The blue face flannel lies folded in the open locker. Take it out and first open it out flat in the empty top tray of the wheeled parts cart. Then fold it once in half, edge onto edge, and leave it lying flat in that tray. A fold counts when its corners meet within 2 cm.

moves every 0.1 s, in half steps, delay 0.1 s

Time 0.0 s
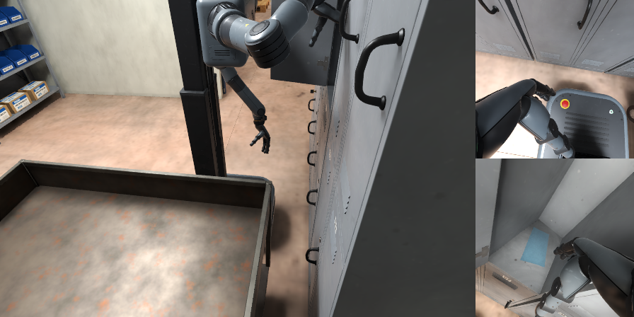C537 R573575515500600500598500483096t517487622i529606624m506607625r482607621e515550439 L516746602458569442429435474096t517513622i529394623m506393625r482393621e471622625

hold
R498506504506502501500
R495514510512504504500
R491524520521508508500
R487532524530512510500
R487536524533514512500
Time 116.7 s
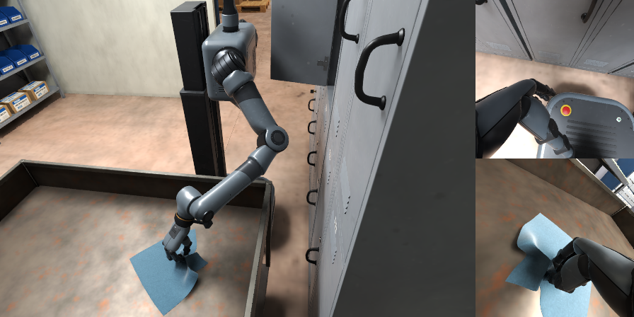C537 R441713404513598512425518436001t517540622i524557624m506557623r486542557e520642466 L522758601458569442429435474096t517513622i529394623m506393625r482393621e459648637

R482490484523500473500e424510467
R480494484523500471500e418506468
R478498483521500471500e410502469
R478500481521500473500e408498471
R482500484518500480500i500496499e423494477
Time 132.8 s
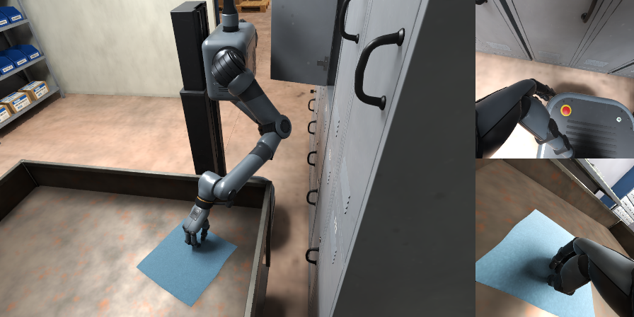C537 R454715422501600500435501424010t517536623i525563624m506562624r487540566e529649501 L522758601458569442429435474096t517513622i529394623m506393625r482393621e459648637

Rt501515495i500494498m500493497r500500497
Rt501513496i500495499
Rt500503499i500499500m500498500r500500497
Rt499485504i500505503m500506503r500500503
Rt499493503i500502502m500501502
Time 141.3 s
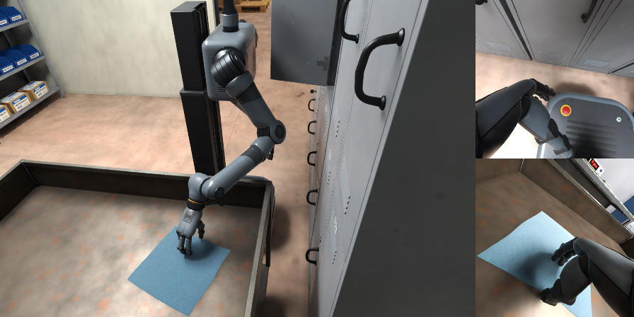C537 R449715418499600499451499413060t517508623i527585625m506585625r487540567e523653498 L522758601458569442429435474096t517513622i529394623m506393625r482393621e459648637

hold
hold
R500508500502500500500
R500508500504500500500
Rt500503500i500499500m500499500
R502508504t500511500i500495500m500495500r500500498
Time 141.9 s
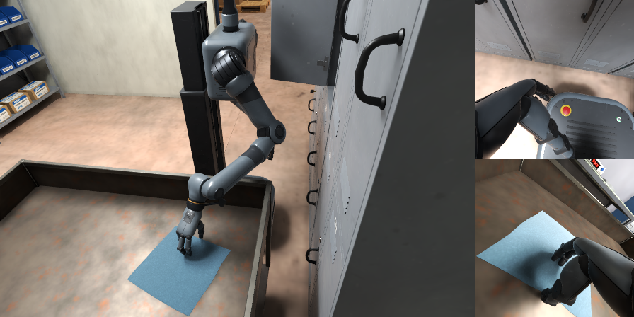C537 R449715418499600500451500413061t517508623i527585625m506585624r487540567e523653497 L522758601458569442429435474096t517513622i529394623m506393625r482393621e459648637

R505508505502500498500t501520498i499490500m500491499r500500497
R505508505t502532494i499484498m500485497r500500497
R502508504t503536490i498479497m500481496r500500497
R503508506t502522493r500500497
R503508506t501508498i499492499m500493499r500500498
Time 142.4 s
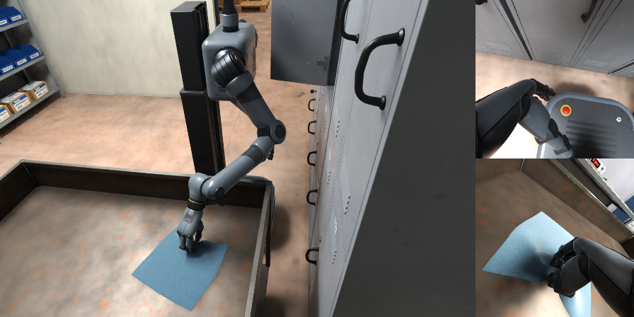C537 R449716419500600500450500413006t519544617i525566622m506566621r487540563e524653498 L522758601458569442429435474096t517513622i529394623m506393625r482393621e459648637

R505506507t499490504i500503501m500503502r500500501
R505506507504500500500t498478507i501508502m500509504r500500504
R503506506t498475507i501510503m500510504r500500505
R502508504i501510503m500507502
Ri501510502m500506501
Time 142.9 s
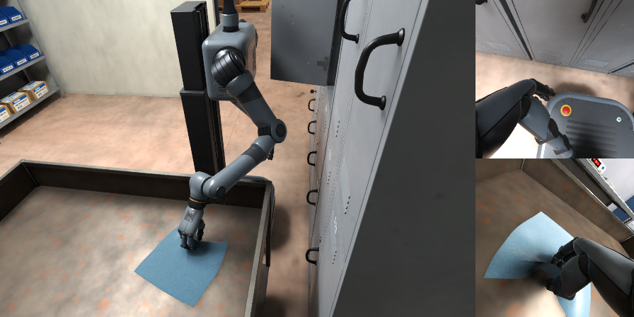C537 R450715420500600501450501413028t517525623i525568624m506570624r487540566e524653499 L522758601457569442429435474096t517513622i529394623m506393625r482393621e459648637

R502510502i501509501m500505501
Rt500498500i501509501
hold
hold
hold
Rt500503499i500497500m500496500
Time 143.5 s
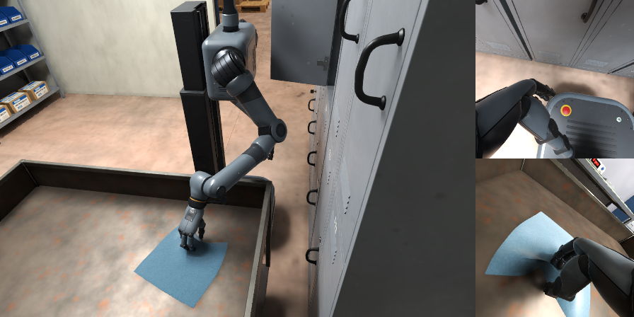C537 R450715420500600500450500413038t517520624i526575625m506575625r487540567e525652499 L522758601458569442429435474096t517513622i529394623m506393625r482393621e459648637

R502510504502498498500t500504500i500496500m500495500
R503510506t500505500i500495500m500495500
R505508507i500495500m500495500
R505508507502500500500t500504500i500495500m500495500
R503510508500500500500t500504500i500495500m500495500
R503508508t500504500i500495500m500495500
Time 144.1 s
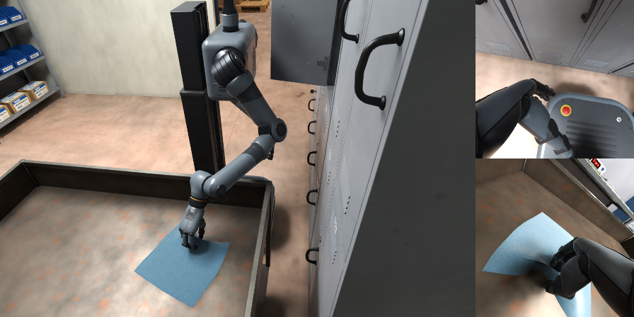C537 R451715421500600500451500413026t517526624i526569625m506568624r487540567e525652500 L522758601458569442429435474096t517513622i529394623m506393625r482393621e459648637

R503508508i500495500m500496500
R503508506t500499500i500499500m500499500
Rt501512497i500494498m500494498r500500498
Rt502524491i499488496m500488495r500500497
Rt503531487i499485495m500485493
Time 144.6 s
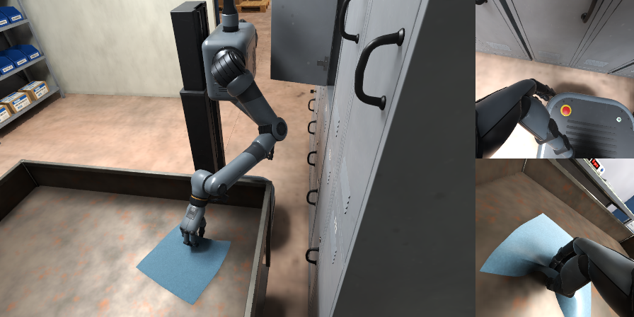C537 R451715422500600500451500413015t517531623i525563624m506563624r487540567e525652502 L522758601458569442429435474096t517513622i529394623m506393625r482393621e459648637

Rt502519492m500491496r500500497
Rt501512496i499492498m500496499r500500497
Rt501507498i500494499m500498500r500500497
Rt500504499i500495499m500498500r500500497
Rt500504499m500498500r500500497
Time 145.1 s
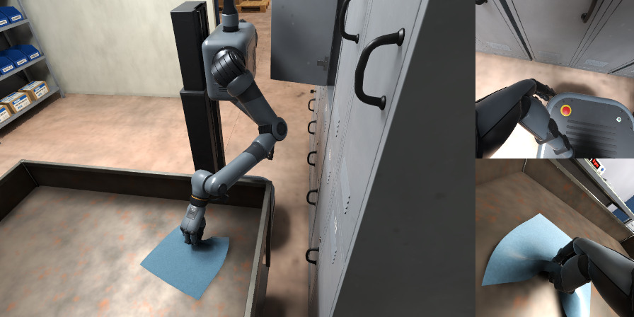C537 R451715422500600500451500413000t518542620i525558623m506555622r487540562e525652502 L522758601458569442429435474096t517513622i529394623m506393625r482393621e459648637

Rt500503499i500496499m500499500
Rr500501498
Rt500502499r500501498
Rt500502500
Ri500497500r500501499
Rt500502500m500500501
Rr500501499
Rt500503499i500497499m500499500
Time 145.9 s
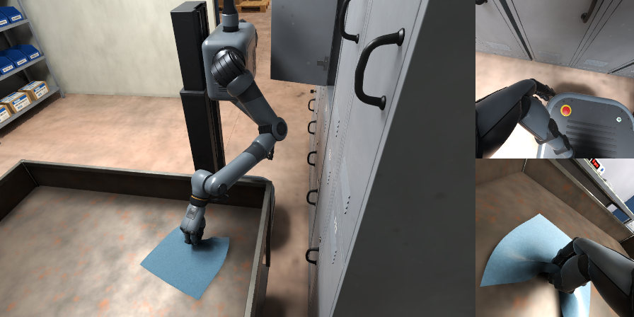C537 R451715422500600500451500413000t518540622i524557624m506555623r486542556e525652502 L522758601458569442429435474096t517513622i529394623m506393625r482393621e459648637

hold
Ri500497499
hold
R500506500
R498498498508500497500
R495488493515500492500
R492480485521502489500
R490474481527502487500
R487476479530500482500
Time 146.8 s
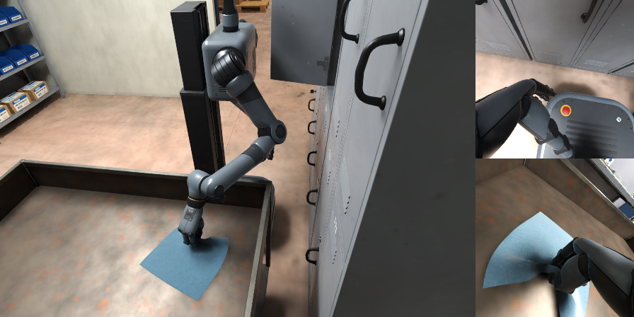C537 R451713421505599509451511414000t517540622i524557624m506554623r486543556e524653495 L522758601458569442429435474096t517513622i529394623m506393625r482393621e459648637

R485482478532500482500
R485488474532500482500
R485490472530500482500
R483496472530500480500
R482500470530500482500
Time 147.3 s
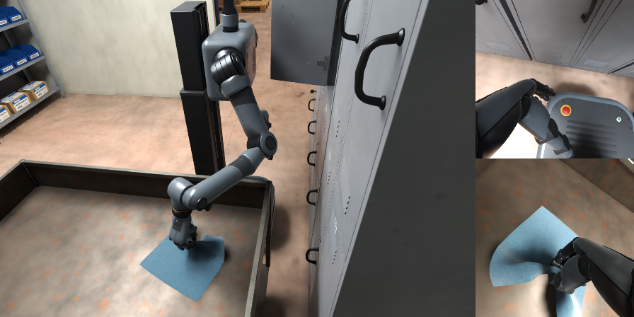C537 R448709416521590537455543422000t517540622i524557624m506554623r486543556e512652476 L522758601458569442429435474096t517513622i529394623m506393625r482393621e459648637

R480502468525500487500
R480502464517500490500
R477502462
R477500462
R482502468
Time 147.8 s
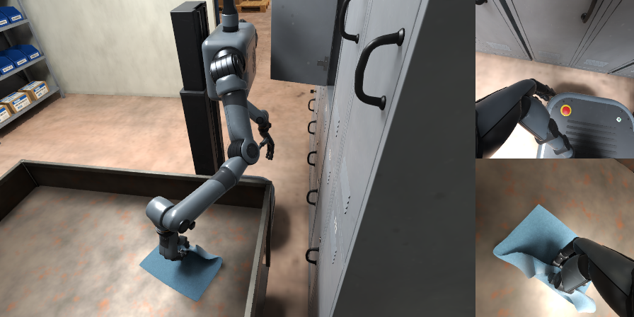C537 R442709407530578554461562432000t517540622i524557624m506554623r486543556e495649461 L522758601458569442429435474096t517513622i529394623m506393625r482393621e459648637

R487502477
R495500489
hold
hold
hold
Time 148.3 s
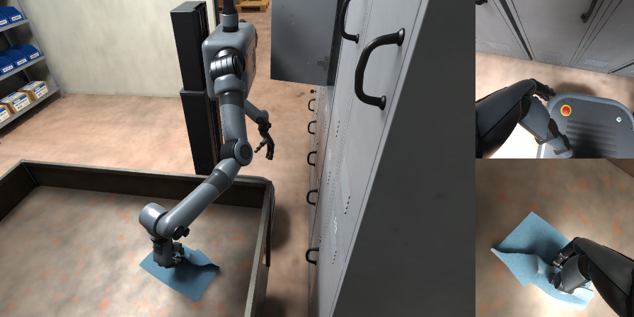C537 R440709402530579554460562432000t517540622i524557624m506554623r486543556e490647458 L522758601458569442429435474096t517513622i529394623m506393625r482393621e459648637

hold
hold
R498502496504502498500
R493506491509506493500
R490508487513510490500
R488510485515512490500
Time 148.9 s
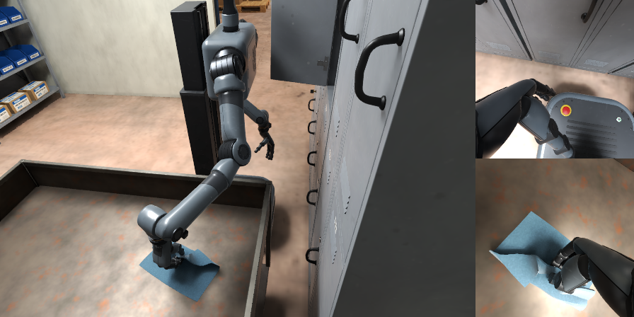C537 R439709401533576555461565435000t517540622i524557624m506554623r486543556e487646457 L522758601457569442429435474096t517513622i529394623m506393625r482393621e459648637

R493510489511510491500
R495506493507508493500
R498504496
hold
hold
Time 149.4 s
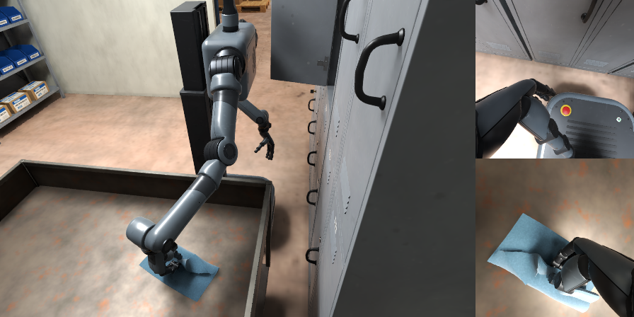C537 R438711399543568559461573444000t517540622i524557624m506554623r486543556e477640452 L522758601458569442429435474096t517513622i529394623m506393625r482393621e459648637

hold
R500498500t500503499r500500501
R500496500502502502500t500498501i500501500m500503501r500499505
R500494500t500489502i501508501m500510502r500498508
R500492498500500500500t500492502i500505501m500507502r500500507
R498490496t500489501i501508501m500509501r500499505
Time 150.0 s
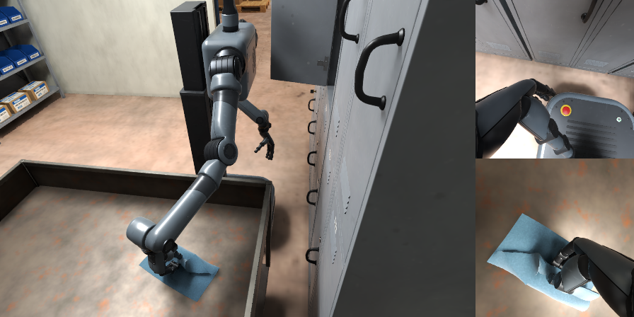C537 R438711399543568559459573445005t517537623i525559624m506558624r487541561e478640452 L522758601458569442429435474096t517513622i529394623m506393625r482393621e459648637

R498490496t500497500i500502500m500502500r500499503
R495486491496500502500t500493500i501506500m500506500r500499502
R492482485491500507500t500492500i501508500m500508500
R490474481483500512500
R490470481478500515500e539510507
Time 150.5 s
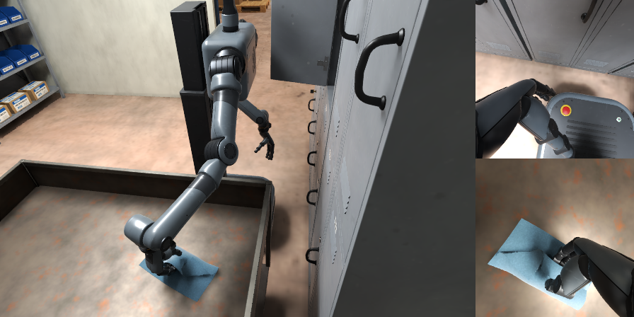C537 R436707396541571557458570443027t517525624i525569625m506569625r487540566e479640451 L522758601458569442429435474096t517513622i529394623m506393625r482393621e459648637

R490464487476500519500e552514512
R495462493472500521500t500501500i500498500m500498500
R502466500470500522500
R507474509470500522500t500504500i500497500m500497500
R510484517472500521500t500505499m500498499
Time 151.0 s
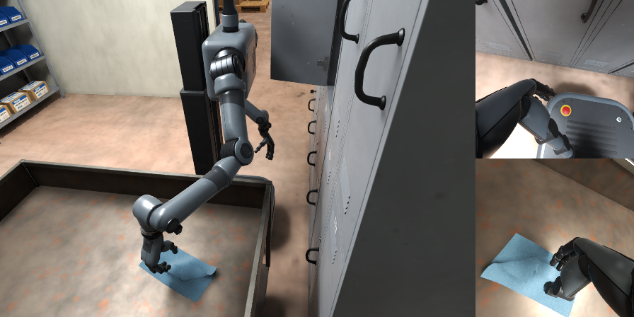C537 R434699392527589537448546428033t517522624i526571625m506571625r487540566e493645456 L522758601458569442429435474096t517513622i529394623m506393625r482393621e459648637

R512492519472500521500t501514497i499493499m500494498r500500498
R513496521472500521500t500504500i500496500m500496500r500500501
R513500521474500519500t500508499i500495499m500495499r500500499
R510500517480500515500t499495501i500500501m500500501r500500501
R505500511485500512500t500504499i500496499m500497499
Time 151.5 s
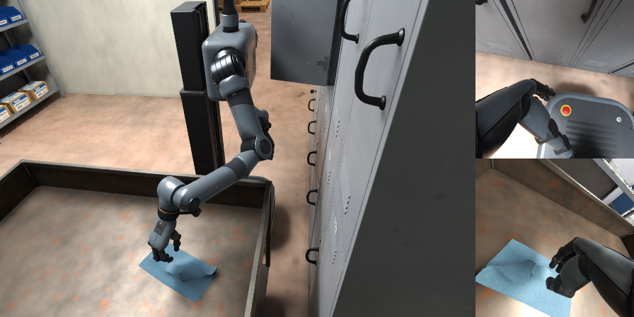C537 R437696396508599512442514420017t517531623i525565624m506565624r487540566e509651471 L522758601458569442429435474096t517513622i529394623m506393625r482393621e459648637

R503502506491500507500t500496501i500501500m500501501
R502502502t500497501
hold
hold
R502504502500492500500
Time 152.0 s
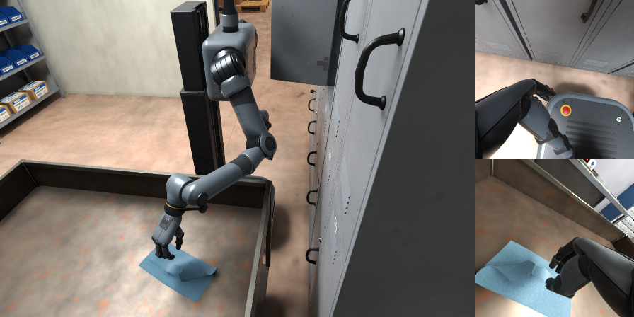C537 R437696398503600504441505419020t517529623i525565624m506565625r487540567e512653476 L522758601458569442429435474096t517513622i529394623m506393625r482393621e459648637

R506508503500482500500t500501500i500501500
R510512503498474500500i500500501
R512514503496466500500i500501500
R515516504496464500500i500499500m500499500e484512520
R513516505496464500500e482512516
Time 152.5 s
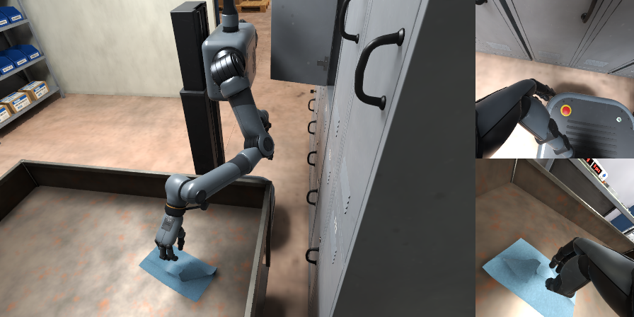C537 R439699398501600503457503410020t517529624i525566625m506565625r487540567e510655480 L522758601458569442429435474096t517513622i529394623m506393625r482393621e459648637

R515518504498464498500i500499500
R512518503498464498500
R512518503496464500500i500499500
R515516504496464500500i500500501
R515516504496464498500t500504499i500498499m500498499
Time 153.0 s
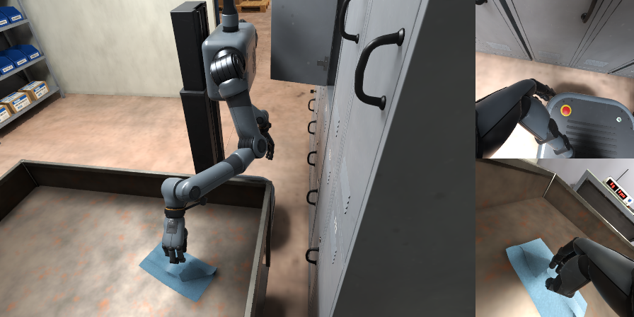C537 R443704399501600501490501400019t517529624i525565625m506564625r487540567e504659485 L522758601458569442429435474096t517513622i529394623m506393625r482393621e459648637

R513516505496466498500t500501500i500499500m500499500
R510518503498470500500
R510520503498474500500
R506520501e490502501
R502516500500496498500e500498498
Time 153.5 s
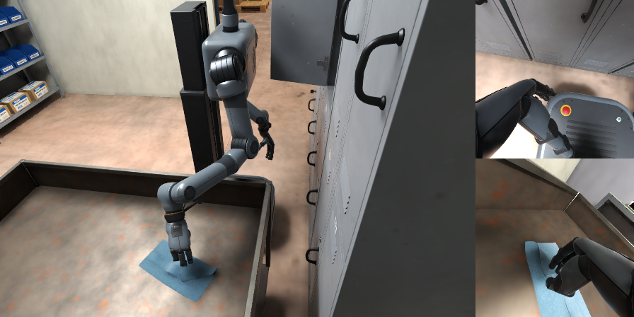C537 R446708400501600498521498402017t517530623i525564625m506564624r487540567e497662489 L522758601458569442429435474096t517513622i529394623m506393625r482393621e459648637

R500508500
R498502500500500500500
hold
hold
R502506498
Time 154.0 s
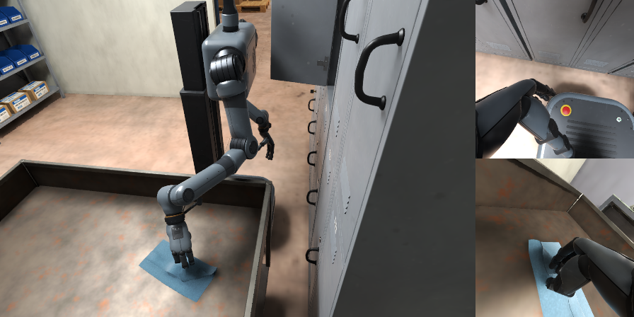C537 R447711400501600498523498403017t517530623i525564625m506564624r487540567e496662488 L522758601458569442429435474096t517513622i529394623m506393625r482393621e459648637

R503512496498500502500
R503512496
R502512498
hold
hold
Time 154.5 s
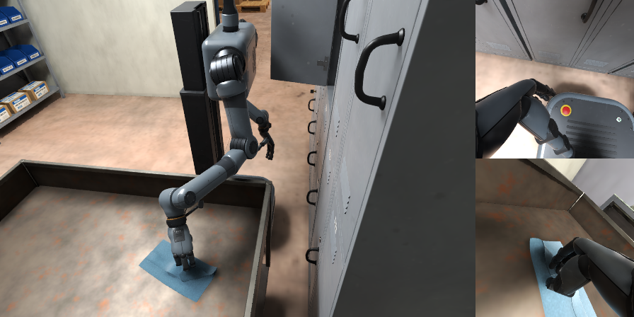C537 R447714399500600497523497403017t517530623i525564625m506564624r487540567e496662489 L522758601458569442429435474096t517513622i529394623m506393625r482393621e459648637

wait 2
R502502500
R502506500
R500510500
R498510500
R500510500502502500500
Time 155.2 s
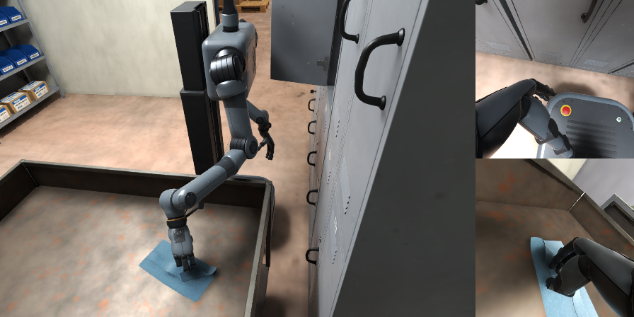C537 R447715399500600497523497403017t517530623i525564625m506564624r487540567e496662489 L522758601458569442429435474096t517513622i529394623m506393625r482393621e459648637

R500500500500500500500
hold
R500502500500500500500
hold
hold
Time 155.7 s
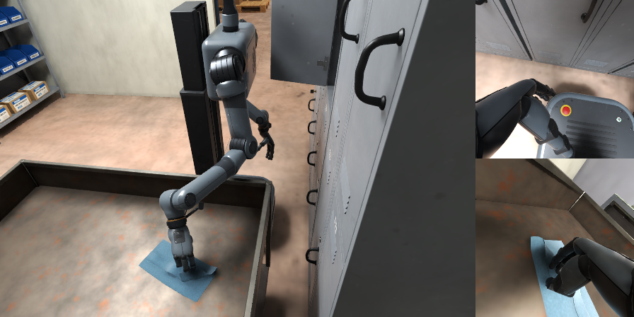C537 R447715399500600497523497403017t517530623i525563625m506563624r487540567e496662489 L522758601458569442429435474096t517513622i529394623m506393625r482393621e459648637

R500500500
hold
R500504500
R500506500
R500506500
R500508500i500500499
